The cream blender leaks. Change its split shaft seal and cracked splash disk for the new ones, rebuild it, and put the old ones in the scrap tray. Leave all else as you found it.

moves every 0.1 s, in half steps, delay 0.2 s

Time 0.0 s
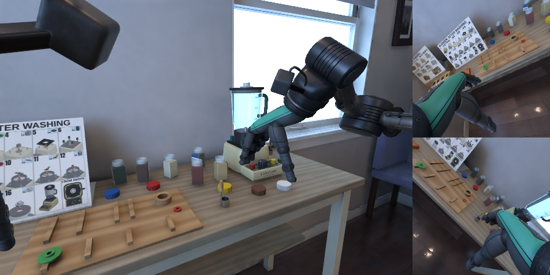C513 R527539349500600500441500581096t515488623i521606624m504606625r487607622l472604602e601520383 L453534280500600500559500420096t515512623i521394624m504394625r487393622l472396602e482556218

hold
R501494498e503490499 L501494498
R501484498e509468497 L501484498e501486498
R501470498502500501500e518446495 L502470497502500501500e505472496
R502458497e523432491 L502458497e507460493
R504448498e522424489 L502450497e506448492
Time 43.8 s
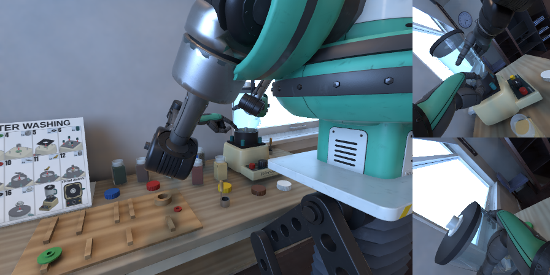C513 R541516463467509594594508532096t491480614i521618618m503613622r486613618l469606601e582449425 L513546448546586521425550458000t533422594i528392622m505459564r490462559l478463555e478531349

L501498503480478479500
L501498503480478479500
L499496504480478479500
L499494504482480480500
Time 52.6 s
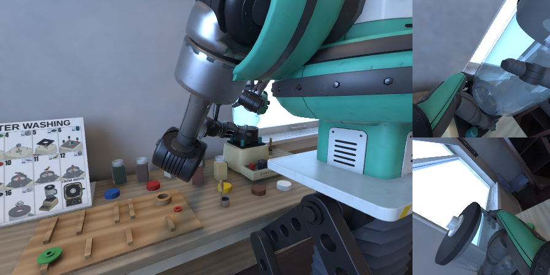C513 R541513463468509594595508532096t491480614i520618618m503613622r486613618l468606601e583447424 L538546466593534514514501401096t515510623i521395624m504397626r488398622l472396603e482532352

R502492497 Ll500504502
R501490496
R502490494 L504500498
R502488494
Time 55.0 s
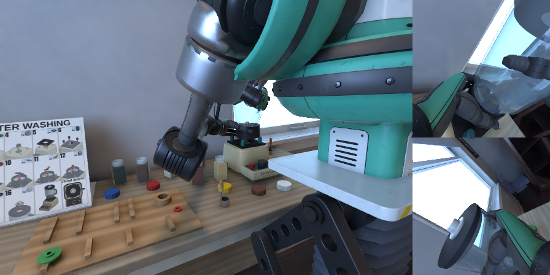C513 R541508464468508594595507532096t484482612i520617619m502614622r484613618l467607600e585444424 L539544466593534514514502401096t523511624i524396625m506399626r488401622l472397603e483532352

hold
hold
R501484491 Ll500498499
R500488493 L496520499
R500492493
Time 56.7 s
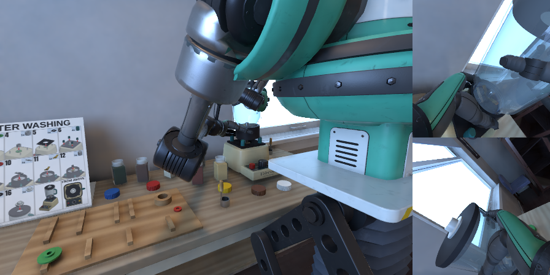C513 R540510463468508594595505532096t489481613i523617619m505613622r488613618l470606601e583446424 L538545466593534514514503401096t521510624i523396625m505399626r488400622l473398603e483532352

R503508499 L499512502l498504502
R503506499 L497510501
R504502498 L497506501
R502498497 L500502500
R502496497 L497500501t499442498l499503502
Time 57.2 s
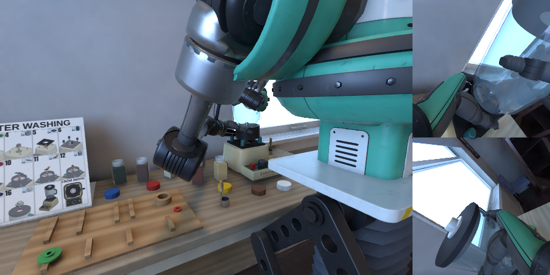C513 R540510463468509594595505532096t489480613i523617619m505613622r487612618l470606601e584446424 L538544466593535513513503401096t521510624i523396625m505399626r487401622l473400605e483532352

R501494496498500503500 L497500501496498499500
R501494496497500505500 L496500499496498502500
R500496493498498506500 Lt501442498i498531504l499500500
R500496493498498506500 L493502500496498502500
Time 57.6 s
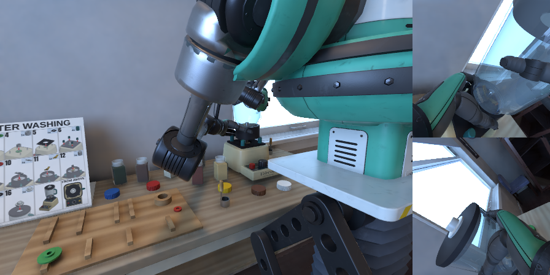C513 R541509464468509594595507531096t488481613i522617619m504613622r486613618l469606601e584445424 L538544466593535513513502401096t520510624i522396625m505398626r487400622l472402606e482532352

L493502500498498503500
R500498493497500505500 L491502499497498505500t502443498l500499499
R500498493497500505500 L491502499
R501498496497500505500 L490502500498498503500l500496498
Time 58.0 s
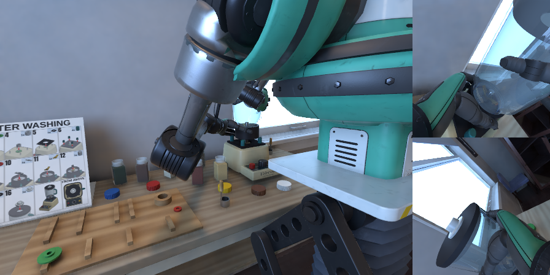C513 R541509463467508594594509532096t487481613i522617619m504613622r486613618l469606601e585445424 L538544466592537513514502401096t520510624i522396625m505398626r487400622l472401605e481531352

R501500496497500505500 L490502500498498503500t502443498m499515500l500495497
R499500494497500505500 L491504499
R500500493 L493502500496500502500
R502502494498500503500 L496506499
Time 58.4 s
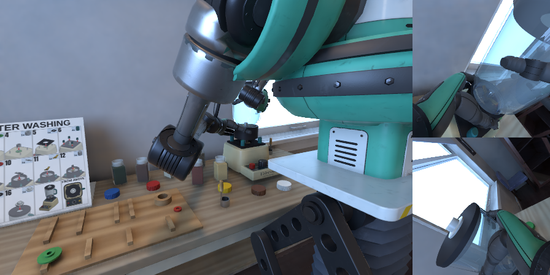C513 R541510463467508594594512532096t487481613i521617619m503613622r486613618l469606601e585446425 L537544465591539514514502401096t520510624i522396625m504398626r487400622l472397602e480531352

R502506494 L496510499
R499506494 L496510499t503443498r500506501l500499500
R497504493 L496506499
L497504501
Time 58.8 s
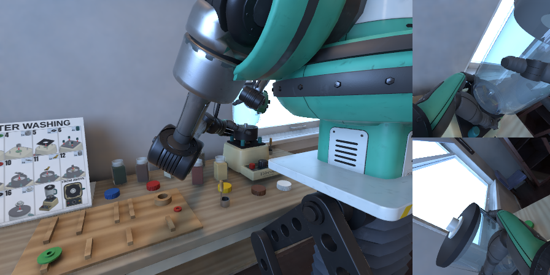C513 R541511464467508594594513532096t487481613i522617619m504613622r486613618l469606601e585447425 L536546465591540513514501401096t520510624i522396625m504398626r487400622l472395602e480531352

L497502501t504443498l500502501
hold
L497500501497498501500
hold
hold
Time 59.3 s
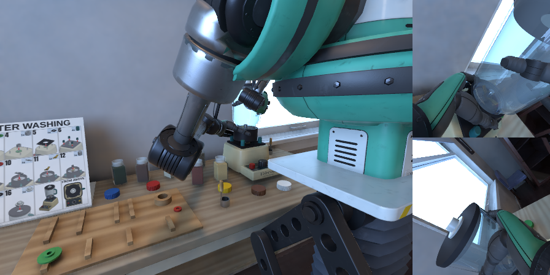C513 R541512464467508594594513532096t487481613i521617619m504613622r486613618l469606601e585447425 L536546465591540513514502401096t520510624i522396625m504398626r487400622l472397603e480531352

hold
R502496494497496501500
R502496494497494501500
R502496494497492501500
R502496494499490502500
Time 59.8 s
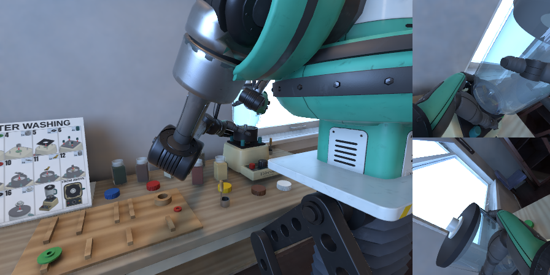C513 R541512464465508594593513533096t487481613i521617619m503613622r486613618l469606601e586446425 L536546466590540514514502401096t521510624i522396625m504398626r487400622l472397603e480531352

R502496494499488502500
R502496494497490501500e518498505
R502496494498490499500e523502509 Lt505443498l500499499
R502498494497490501500e523504509
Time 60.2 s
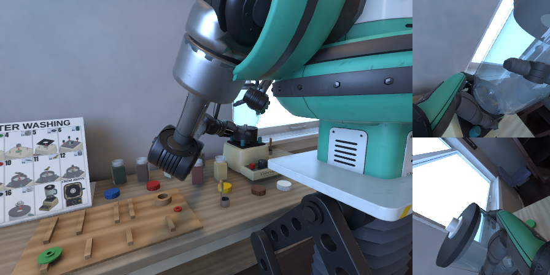C513 R541512464460508591591513539096t487481613i521617619m503613622r486613618l469606601e588445425 L536546466590540514514502401096t521510624i522396625m504398626r487400622l472397603e480531352

R502498494497488501500e523502509
R502496494497488501500e526502508
R502496494497488501500e524502507
R502498494497488501500e525504505
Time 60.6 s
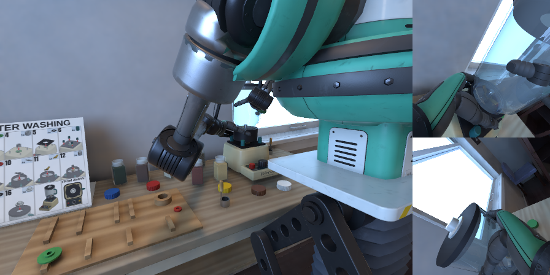C513 R541512464455508589589513544096t487481613i521617619m503613622r486613618l469606601e592446427 L536546466590541514514502401096t521510624i522396625m504398626r487400622l472396602e480531352

R502496494499488502500
R502498494499488502500
R502494494497490501500
R502494494498490499500
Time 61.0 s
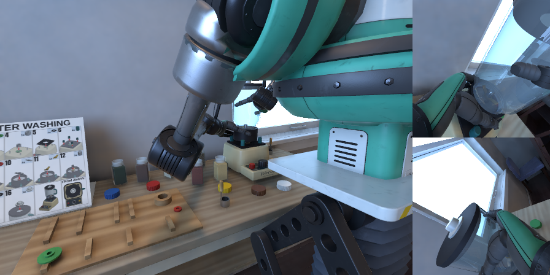C513 R541512464449508586586513550096t487481613i521617619m504613622r486613618l469606601e596447428 L536547465590540514514502401096t521510624i522396625m504398626r487400622l472396602e480532352

R502496494498488499500
R502496494499488502500
R502496494497490501500
R502496494497490501500
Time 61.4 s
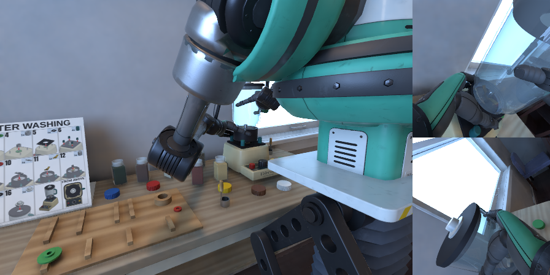C513 R542512464443508582582513556096t487481613i521617619m503613622r486612618l469606601e598445428 L536546465590540514514502401096t521510624i522396625m504398626r487400622l472396602e480532352

R502496494497490501500
R502496494497490501500
hold
hold
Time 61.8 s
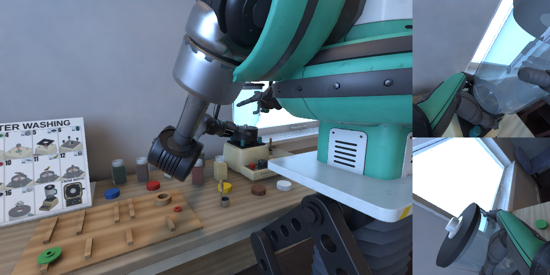C513 R542512464439508578579513560096t487481613i521617619m504613622r486613618l469606601e600444428 L536546465590540514514502401096t521510624i522396625m504398626r487400622l472396602e480532352

hold
R499494494
hold
R500492493
R500492493
R500490493
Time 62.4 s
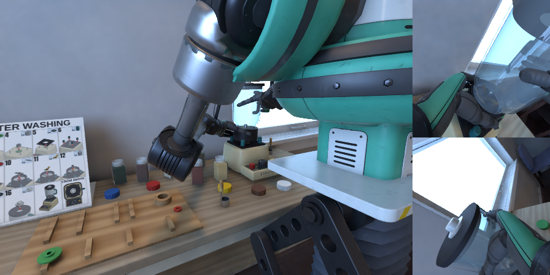C513 R542512464437508578578513561096t487481613i521617619m504613622r486613618l469606601e600443428 L536546465590540514514502401096t522510624i522396625m504398626r487400622l472396602e480532352

R500490493
R500490493
R500490493
hold
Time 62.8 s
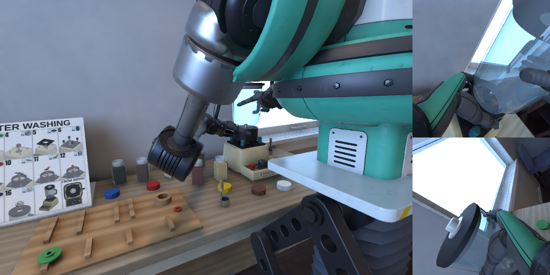C513 R542511464437508578578513561096t487481613i521617619m503613622r486613618l469606601e600443427 L537546465591540514514502401096t522510624i522396625m504398626r487400622l472396602e480532352

hold
hold
R500490493500498500500 L496500499t502443498
R500486493 L496498499
R500484493 L496496499
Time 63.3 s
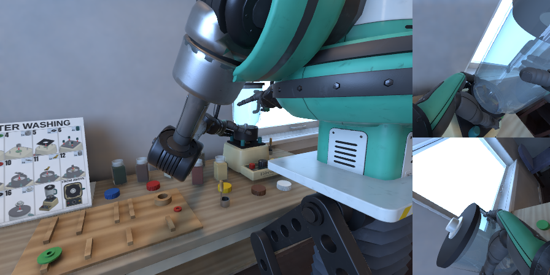C513 R542510464437508578578513562096t486481613i521617619m503613622r486613618l468606601e600443427 L537545465590540514514502401096t522510624i523396625m505398626r487401622l472396602e480532352

R499482494 L496494499498500499500
R497482493 L496494499
R497482493 L496494499t500444498
R499482494500498500500 L496494499
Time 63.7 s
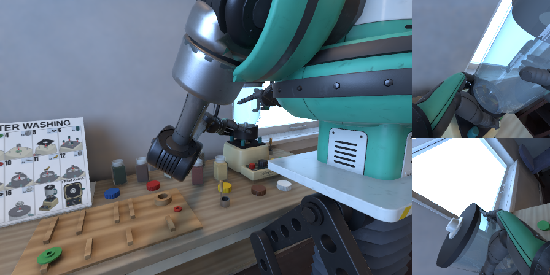C513 R542509464437508578578513562096t486481613i521617619m503613622r486613618l468606601e601441427 L537544465591540514514503401096t523510624i522396625m504399626r487401622l472396602e480531351

R499482494 L497492501
R500484493 L498494499
R500486493 L497494498
R499490494498498499500
